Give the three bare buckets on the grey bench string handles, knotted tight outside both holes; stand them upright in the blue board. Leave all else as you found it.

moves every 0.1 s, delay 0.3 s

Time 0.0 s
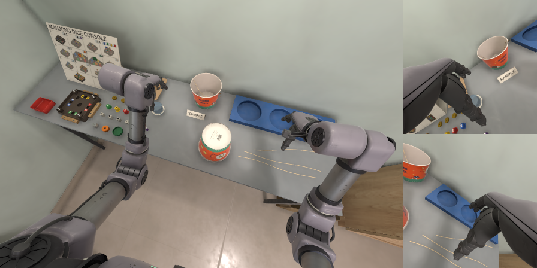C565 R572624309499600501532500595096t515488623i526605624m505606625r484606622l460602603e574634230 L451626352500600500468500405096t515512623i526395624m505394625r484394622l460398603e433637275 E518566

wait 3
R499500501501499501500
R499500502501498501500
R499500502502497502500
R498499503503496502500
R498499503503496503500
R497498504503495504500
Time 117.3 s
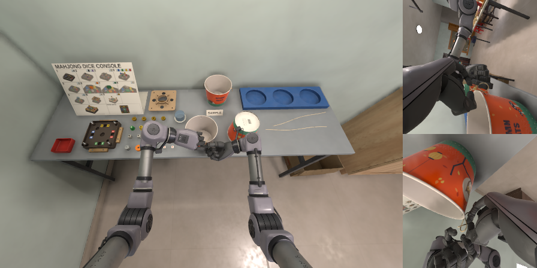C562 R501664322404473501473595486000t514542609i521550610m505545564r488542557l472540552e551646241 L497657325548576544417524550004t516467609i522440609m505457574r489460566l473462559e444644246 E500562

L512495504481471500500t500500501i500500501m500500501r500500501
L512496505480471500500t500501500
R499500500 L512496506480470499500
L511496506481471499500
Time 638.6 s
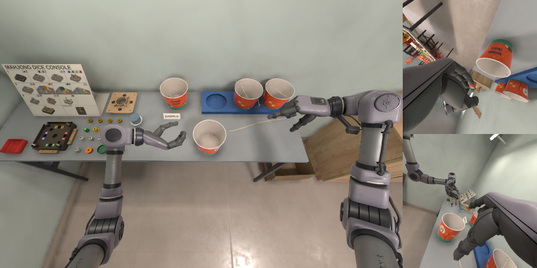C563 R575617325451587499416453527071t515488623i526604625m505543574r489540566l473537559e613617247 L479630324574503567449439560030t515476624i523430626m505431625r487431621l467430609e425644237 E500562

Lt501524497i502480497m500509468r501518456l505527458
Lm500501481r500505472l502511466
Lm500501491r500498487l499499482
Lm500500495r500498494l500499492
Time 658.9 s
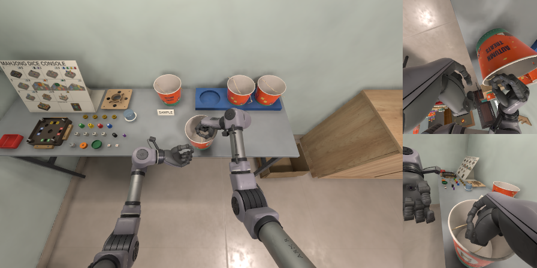C562 R499667338460587471422484560000t515541609i521550610m505545563r488543556l472540551e538631259 L491659318592477532472405513005t516468608i522440610m505456574r489460566l473463560e436649225 E500562

R498501490504478500500
R499501492503484500500
R499500495502490500500
R500500497501495500500
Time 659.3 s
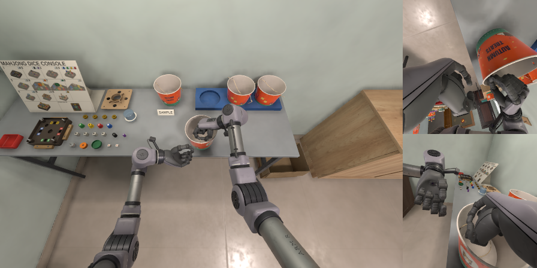C562 R498667333469589467408481535000t515541609i521550610m505545563r488543556l472540551e538627264 L491659318592477532472405513005t516468608i522440610m505456574r489460566l473463560e436649225 E500562

hold
R500500500
hold
hold
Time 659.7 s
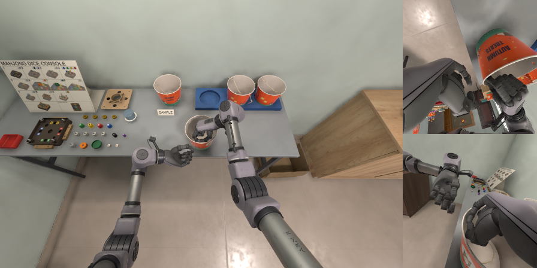C562 R498667331475590465404480518000t515541609i521550610m505545563r488543556l472540551e538623267 L491659318592477532472405513005t516468608i522440610m505456574r489460566l473463560e436649225 E500562

hold
hold
hold
R499500500
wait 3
R501500502500502500500
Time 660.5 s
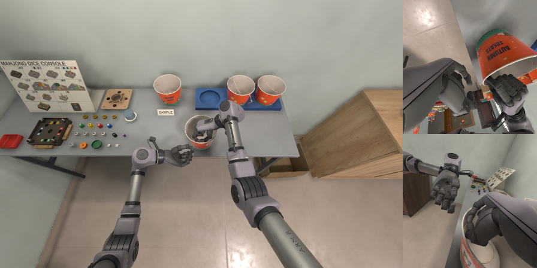C562 R498667331475590465404481519000t515541609i521550610m505545563r488543556l472540551e537623267 L491659318592477532472405513005t516468608i522440610m505456574r489460566l473463560e436649225 E500562

R501500505499505500500
R501500509498509500500
R502499513497513500500
R503499516497516500500
R503500517497517500500
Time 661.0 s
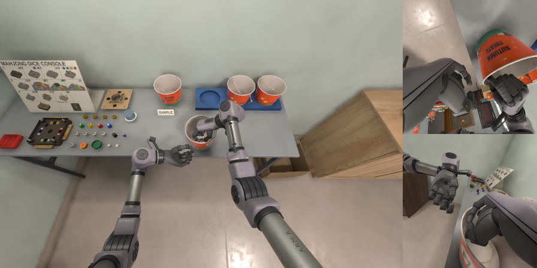C562 R498667332473590465405481524000t515541609i521550610m505545563r488543556l472540551e538623267 L491659318592477532472405513005t516468608i522440610m505456574r489460566l473463560e436649225 E500562

R502500515497517500500
R501499514497515499500
R501499511498512499500
R501500507499507500500
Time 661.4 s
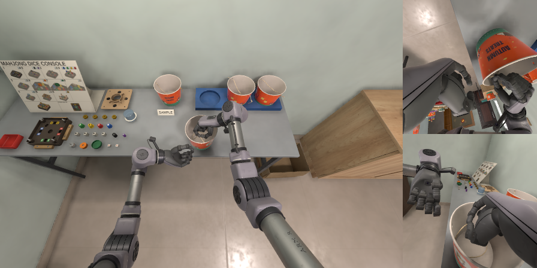C562 R499667339466588468413483545000t515541609i521550610m505545563r488543556l472540551e539625266 L491659318592477532472405513005t516468608i522440610m505456574r489460566l473463560e436649225 E500562

hold
R500500501500501500500
hold
hold
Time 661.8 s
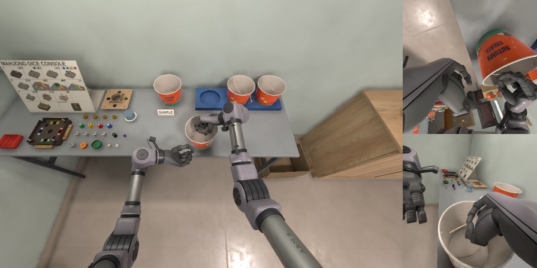C562 R499667343462587470420485558000t515541609i521550610m505545563r488543556l472540551e539626265 L491659318592477532472405513005t516468608i522440610m505456574r489460566l473463560e436649225 E500562

hold
R500500500496500497500
R500500501490501493500
R500499504484502488500
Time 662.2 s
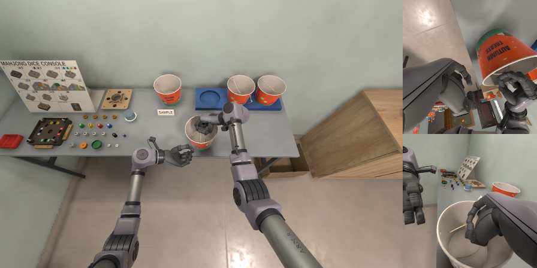C562 R499667343461587471421485559000t515541609i521550610m505545563r488543556l472540551e539626265 L491659318592477532472405513005t516468608i522440610m505456574r489460566l473463560e436649225 E500562

R501499505481503485500
R501499504483502486500
R501500503488502490500
R501500501494501495500
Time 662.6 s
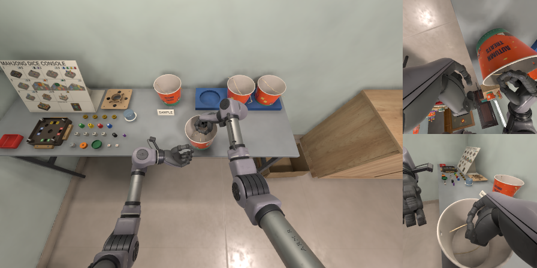C562 R499667344471585457421505561000t515541609i521550610m505545563r488543556l472540551e537615273 L491659318592477532472405513005t516468608i522440610m505456574r489460566l473463560e436649225 E500562

hold
hold
hold
R500500499
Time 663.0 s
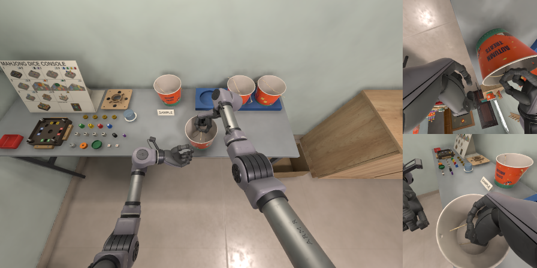C562 R500666344480581444424523561000t515541609i521550610m505545563r488543556l472540551e536605279 L491659318592477532472405513005t516468608i522440610m505456574r489460566l473463560e436649225 E500562

R501500498
R501500495
R502500494
R501500493
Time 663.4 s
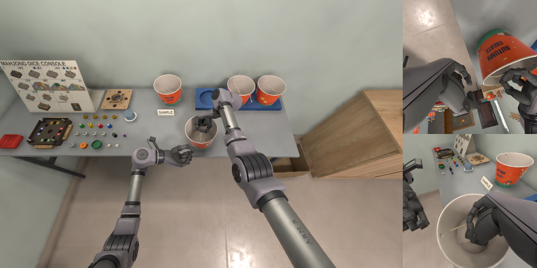C562 R500666344480581445424523561000t515541609i521550610m505545563r488543556l472540551e536607278 L491659318592477532472405513005t516468608i522440610m505456574r489460566l473463560e436649225 E500562

R501500494
R500501495
R500501497
hold
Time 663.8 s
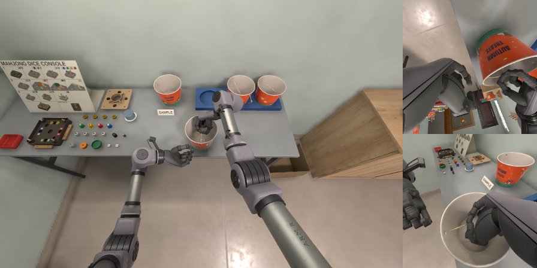C562 R501666342480581445424523561000t515541609i521550610m505545563r488543556l472540551e536611276 L491659318592477532472405513005t516468608i522440610m505456574r489460566l473463560e436649225 E500562

hold
hold
R500499499
hold
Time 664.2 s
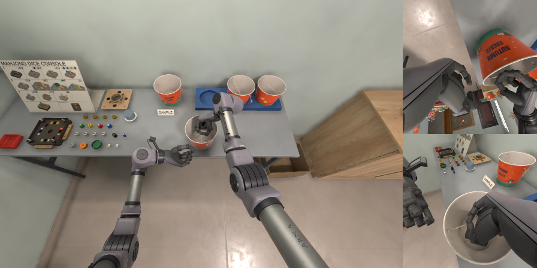C562 R501667340480581445424523561000t515541609i521550610m505545563r488543556l472540551e535614274 L491659318592477532472405513005t516468608i522440610m505456574r489460566l473463560e436649225 E500562

R500500497
R500501495
R499501494
R499501495
R499501497
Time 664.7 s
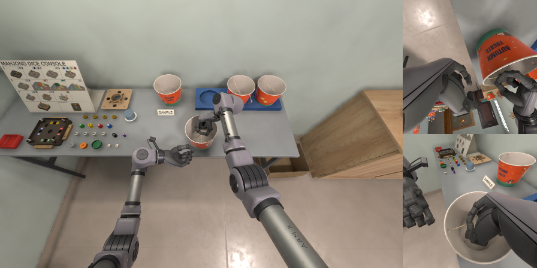C562 R501666339480581445424523561000t515541609i521550610m505545563r488543556l472540551e535615272 L491659318592477532472405513005t516468608i522440610m505456574r489460566l473463560e436649225 E500562

hold
R500500499
hold
hold
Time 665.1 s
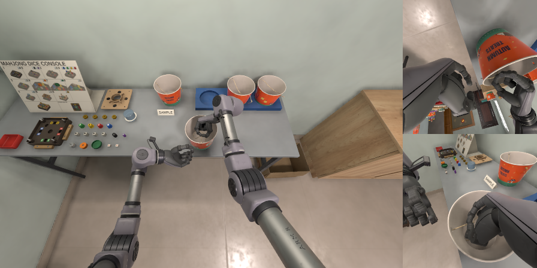C562 R501667337480581445424523561000t515541609i521550610m505545563r488543556l472540551e535617271 L491659318592477532472405513005t516468608i522440610m505456574r489460566l473463560e436649225 E500562

R499500498501498501500
R498500496503495503500
R497500494506491506500
R497500492508488508500
R497500490509486509500
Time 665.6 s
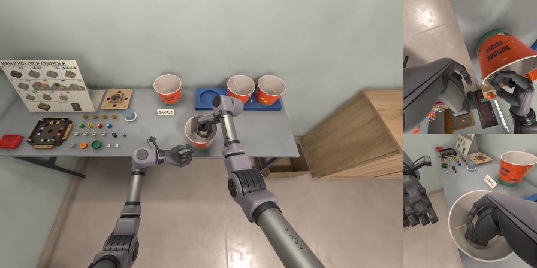C562 R500667337480581445424522560000t515541609i521550610m505545563r488543556l472540551e534618271 L491659318592477532472405513005t516468608i522440610m505456574r489460566l473463560e436649225 E500562

R497501490509486509500
R498501492507489507500
R499500495505492504500
R500500498502496502500
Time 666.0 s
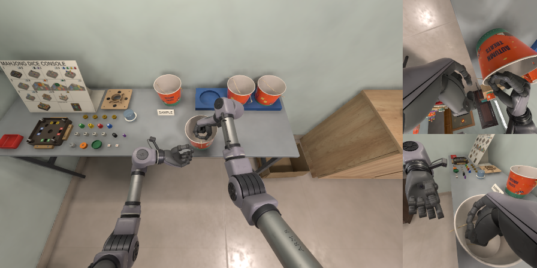C562 R499667333480585452412506546000t515541609i521550610m505545563r488543556l472540551e535622267 L491659318592477532472405513005t516468608i522440610m505456574r489460566l473463560e436649225 E500562

hold
hold
hold
L503504501500501501500
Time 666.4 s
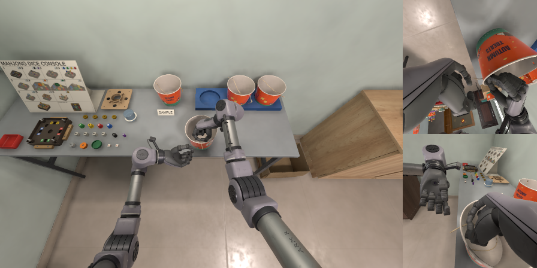C562 R499667332480587455407498538000t515541609i521550610m505545563r488543556l472540551e536622267 L491659318592477532472405513005t516468608i522440610m505456574r489460566l473463560e436649225 E500562

L507508503500502503500
L512514506499504505500
L517519508499505507500
L519519508499505508500
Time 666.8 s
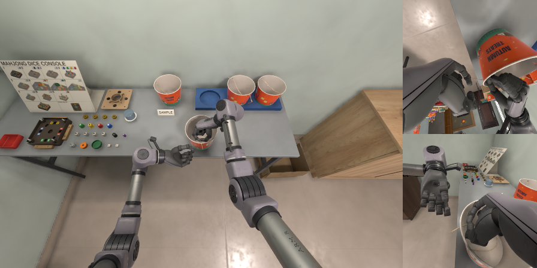C562 R499667332480587455407498538000t515541609i521550610m505545563r488543556l472540551e536622267 L492660318593478531473405513005t516468608i522440610m505456574r489460566l473463560e437649225 E500562

L518514507500504506500
L515507505
L513502504500500502500
L509499503
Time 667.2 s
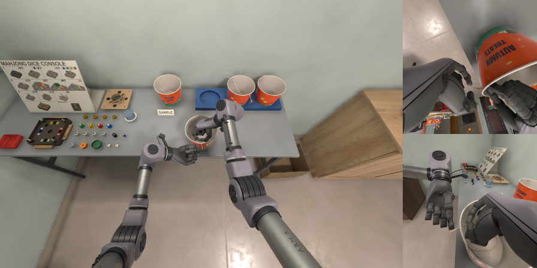C562 R499667332480587455407498538000t515541609i521550610m505545563r488543556l472540551e536622267 L499667321596487525483403516005t516468608i522440610m505456574r489460566l473463560e442648231 E500562

L506499502
hold
L501500500
hold
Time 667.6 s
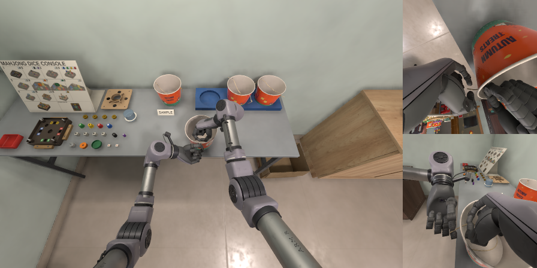C562 R499667332480587455407498538000t515541609i521550610m505545563r488543556l472540551e536622267 L504668323596490524486402516005t516468608i522440610m505456574r489460566l473463560e446647234 E500562

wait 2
Lt500498500i500503500
Lt500495500i500505500
hold
Li500505500
Lt500497500i500505500
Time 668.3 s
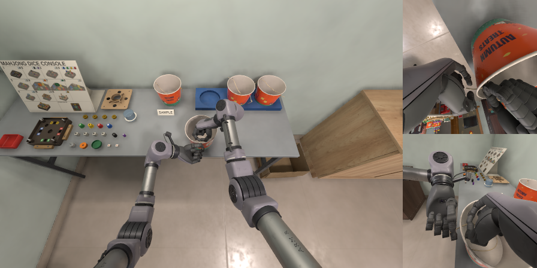C562 R499667332480587455407498538000t515541609i521550610m505545563r488543556l472540551e536622267 L504668323596490524486402516004t516468608i522440610m505456574r489460566l473463560e446647234 E500562

Lt500497500i500505500
Lt500497500i500505499
Lt500496500i500505499
Lt500496500i500505498
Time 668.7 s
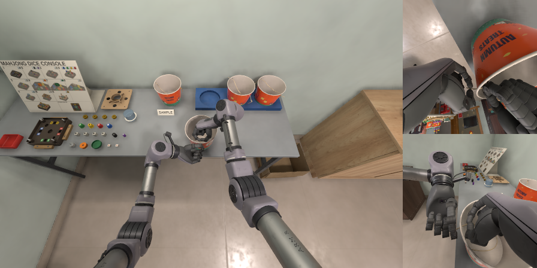C562 R499667332480587455407498538000t515541609i521550610m505545563r488543556l472540551e536622267 L504668323596490524486402516000t516462608i521447610m505456574r489460566l473463560e446647234 E500562

Lt500495500
Lt500495499
Lt500499499i500501499
Lt501497497i500504497m500500499l500499499
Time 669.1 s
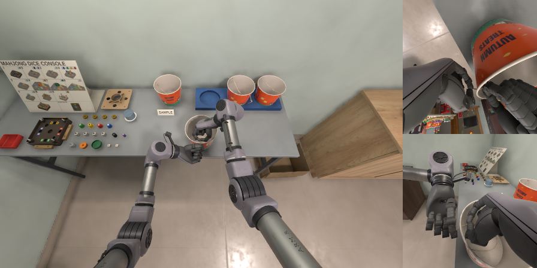C562 R499667332480587455407498538000t515541609i521550610m505545563r488543556l472540551e536622267 L504668323596490524486402516000t516460609i521451610m505456574r489460566l473463560e446647234 E500562

Lt501494497i500506496m500500497r500499498l500500498
Lt501492496i499508495r500500497l500500497
Lm500500497r500500497
Lm500500497r500500497l500500497
Lm500500497r500500497
Lm500500497r500500497l500500498
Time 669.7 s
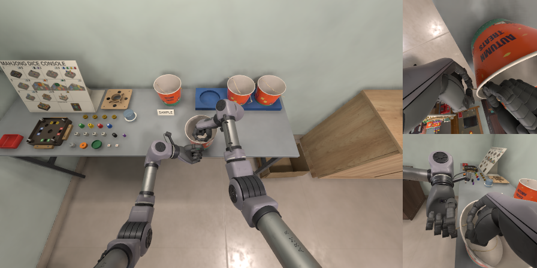C562 R499667332480587455407498538000t515541609i521550610m505545563r488543556l472540551e536622267 L504668323596490524486402516000t514459608i521452609m505456571r489460563l473463557e446647234 E500562

Lm500500497r500500497l500499498
Lm500500497r500499497l500499498
Lm500500497l500499498
Lm500500497r500499498l500499498
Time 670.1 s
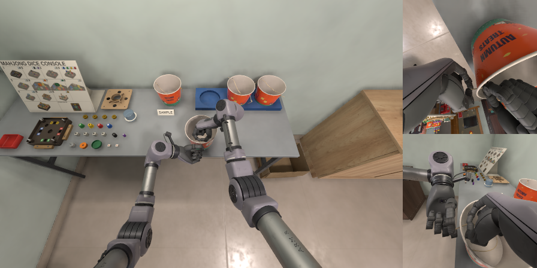C562 R499667332480587455407498538000t515541609i521550610m505545563r488543556l472540551e536622267 L504668323596490524486402516000t514459608i521452609m505456568r489460560l473463555e446647234 E500562

Rt501507496i499494496 Lr500499498
Rt501502498i500499498m500499504r500499503l500499502 Lm500499498r500499499l500499499
Rt501495499i501507499m500499509r500497507l500499504 Lr500498499l500499499
Rt501492500i501510500m500500508r500499506l501497506
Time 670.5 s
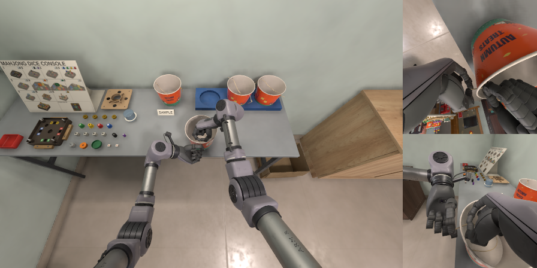C562 R499667332480587455407498538000t515541609i521550610m505545563r488543556l472540551e536622267 L504668323596490524486402516000t514459608i521452609m505456564r488459557l473461552e446647234 E500562

Rt500491501i501510501m500500506r500499506l501498506
Rt500495501m500500504r500500505
Rt500498500i500502500
Rl500501501
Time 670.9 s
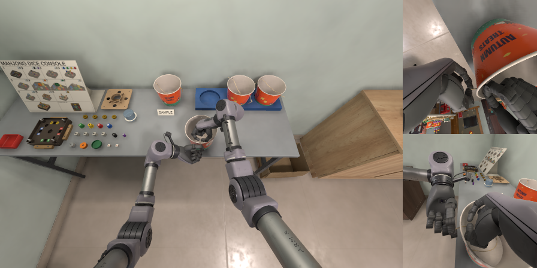C562 R499667332480587455407498538000t516536608i522557609m505544571r489541562l473538556e536622267 L504668323596490524486402516000t514459608i521452609m505455563r488457556l472460551e446647234 E500562

hold
R499500501
hold
R499500502
hold
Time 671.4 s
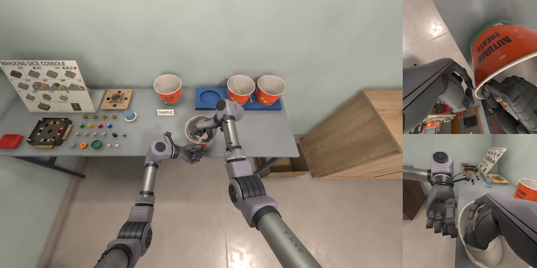C562 R499667332480587455407498538005t516532608i522560609m505544574r489540566l473538559e536622267 L504668323596490524486402516000t514459608i521452609m505455563r488457556l472460551e446647234 E500562

hold
R501499501
R501496502
R503491504501500501500 L500499499498499499500
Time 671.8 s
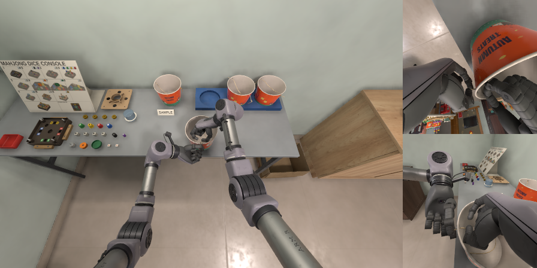C562 R498667332480587455407498538005t516532608i522560609m505544574r489540566l473538559e536621268 L504668323596490524486402516000t514459608i521452609m505455563r488457556l472460551e446647234 E500562

R506486506502499502500 L499497496494497496500
R510482505503497505500 L499494492488493493500
R514480502504496508500 L499489488480489489500
R517480497503497510500 L499485484475486486500
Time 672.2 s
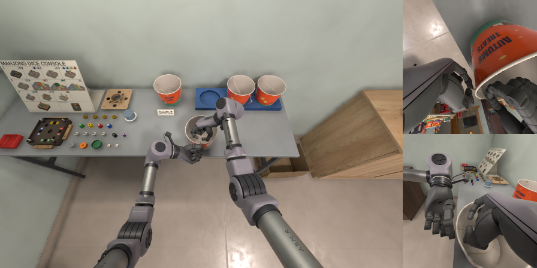C562 R499665334479587456407497538005t516532608i522560609m505544574r489540566l473538559e537621269 L504668322596489526484403518000t514459608i521452609m505455563r488457556l472460551e446647233 E500562

R519482492499502510500 L499482481474485487500
R520485487494509509500 L501479480475485490500
R522488481488516508500 L502476480477486493500
R521489477483520508500 L503475480478488494500
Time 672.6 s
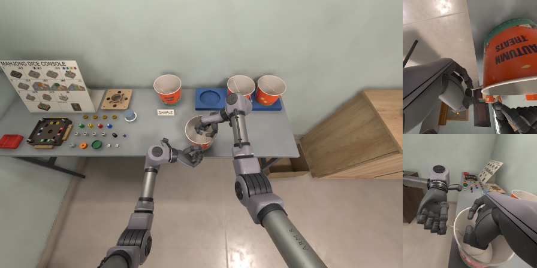C562 R504657334472587459407486533005t516532608i522560609m505544574r489540566l473538559e542622269 L504664318589485543467413538000t514459608i521452609m505455563r488457556l472460551e446649227 E500562

R516490474481521508500 L502475482480489495500
R509491471480522508500 L502475485482490496500
R501492470481521509500 L501476488484492497500
R496493470481520509500 L501478490486493497500
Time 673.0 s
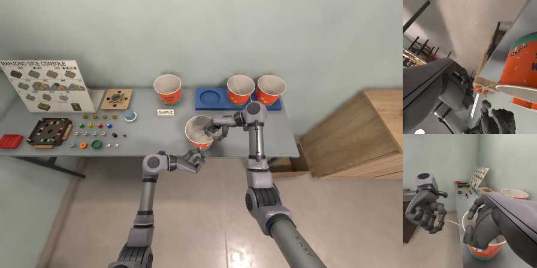C562 R513650326451574454420482557005t516532608i522560609m505544574r489540566l473538559e554636254 L504653310575496566446438557000t514459608i521452609m505455563r488457556l472460551e450651214 E500562

R495494474483518508500 L501481493489494497500
R495495480486515507500 L501484494491495497500
R495495486489511506500 L501486495493496498500
R496496491492508505500 L500490496494497498500
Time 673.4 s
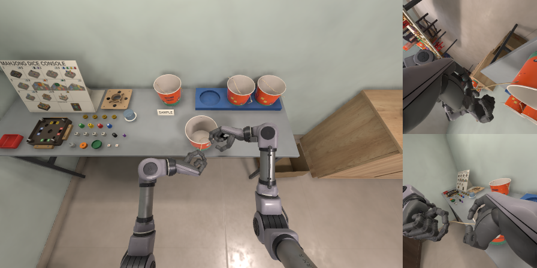C562 R513646313429554455443494582005t516532608i522560609m505544574r489540566l473538559e557646236 L504643305566508574436454562000t514459608i521452609m505455563r488457556l472460551e452651211 E500562

R497498495495505503500 L500493498496498499500
R498499497497503502500 L500496499498499499500
hold
hold
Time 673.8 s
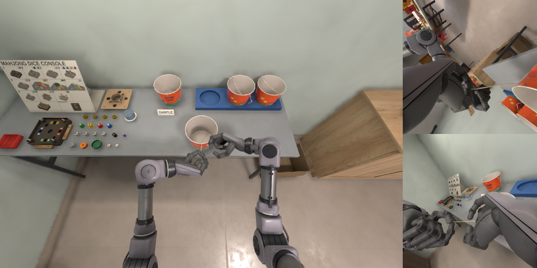C562 R510644308419542460456502590005t516532608i522560609m505544574r489540566l473538559e556649227 L504638303562514577432462562000t514459608i521452609m505455563r488457556l472460551e453651211 E500562

hold
hold
hold
hold
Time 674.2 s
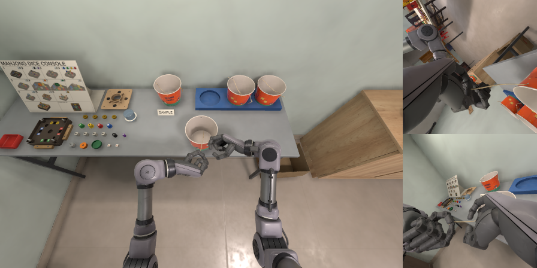C562 R510643307418540460458503591005t516532608i522560609m505544574r489540566l473538559e556649227 L504638303562515577431463562000t514459608i521452609m505455563r488457556l472460551e453651211 E500562

hold
R498499500501497501500
R495498500503493502500
R489497501506488504500
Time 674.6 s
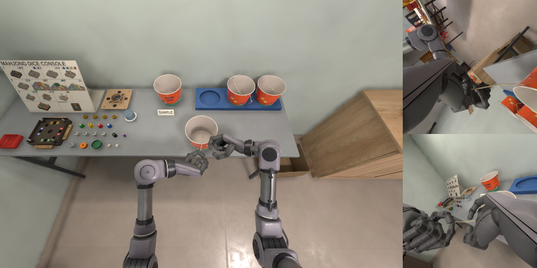C562 R510643307418540460458503591005t516532608i522560609m505544574r489540566l473538559e556649227 L504638303562515577431463562000t514459608i521452609m505455563r488457556l472460551e453651211 E500562

R485496501508483505500
R484497500508484505500
R485499498506487504500
R487502494504492502500
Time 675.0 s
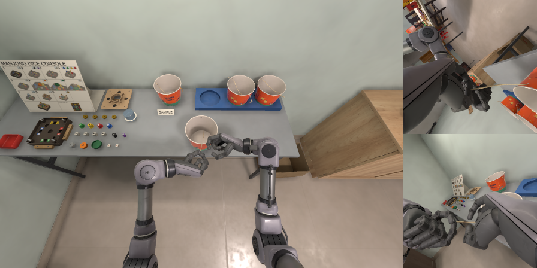C562 R508643307421540454449498586005t516532608i522560609m505544574r489540566l473538559e556648230 L504638303562515577431463562000t514459608i521452609m505455563r488457556l472460551e453651211 E500562

R489504493502497501500
R493505494
R496503496
R498501499
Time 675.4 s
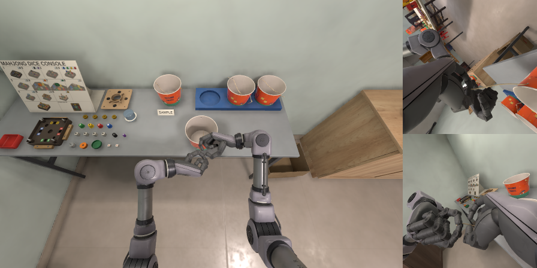C562 R501642305428540443434486574005t516532608i522560609m505544574r489540566l473538559e550646236 L504638303562515577431463562000t514459608i521452609m505455563r488457556l472460551e453651211 E500562

hold
hold
hold
R499500499
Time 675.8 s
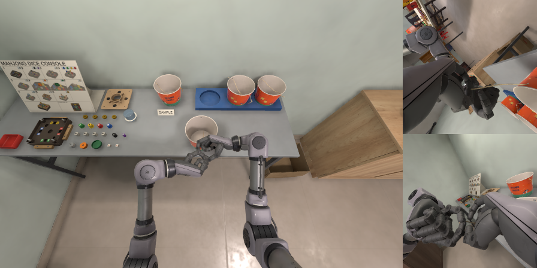C562 R499643304428540443434486574005t516532608i522560609m505544574r489540566l473538559e549646235 L504638303562515577431463562000t514459608i521452609m505455563r488457556l472460551e453651211 E500562

R498501499
hold
hold
hold
Rt500504500i500497500
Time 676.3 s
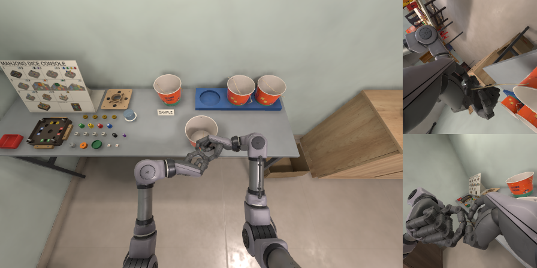C562 R499644304428540443434486574005t516532608i522560609m505544574r489540566l473538559e548646235 L504638303562515577431463562000t514459608i521452609m505455563r488457556l472460551e453651211 E500562

Rt500505500i500495500
hold
Rt500504500i500495500
Ri500495500
Rt500503500i500495500
Rt500503500i500495500
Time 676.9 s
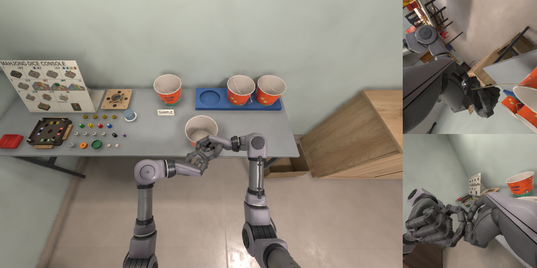C562 R499644304428540443434486574000t516537608i522556610m505544574r489540566l473538559e548646234 L504638303562515577431463562000t514459608i521452609m505455563r488457556l472460551e453651211 E500562

Rt500504500i500495499
Rt500504499i500495498
Rt500505499
Rt500501499i500499499
